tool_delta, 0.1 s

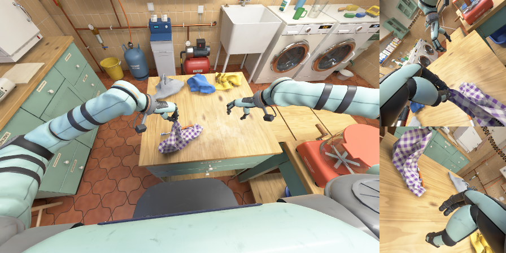R 209 453 345, -1 100 0, -84 -1 54, 47, tips 13 9 104, 18 69 105, 3 69 105. L -65 409 288, 12 99 6, -87 13 -47, 0, tips 14 -40 102, 16 -48 106, 4 -37 101. Base. Head -6 54. Camera 1425, 0 85 53, 100 -1 0

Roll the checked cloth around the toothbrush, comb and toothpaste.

R494490494500500496503t500499500i500501500m500501500 L497487492503500497500t501483491i500520491m500500499
